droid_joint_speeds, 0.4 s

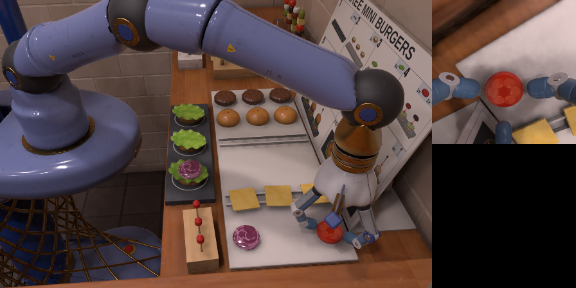R joints 24 57 9 50 -8 73 -146, 642 -218 932, 0 0 -100, -63 77 0, 51, tips 0 -34 135, 29 16 135, -29 16 135. Torso joints 530. Base. Camera 494 -612 1435, -9 76 -65, 99 10 -2

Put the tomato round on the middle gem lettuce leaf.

[0.00, 0.06, 0.00, 0.06, -0.01, -0.11, 0.01, 0.63, 0.000, 0.000, 0.000, 0.000, 0.000, 0.000, 0.000, 0.000, 0.000, 0.000, 0.000, 0.000, 0.000]
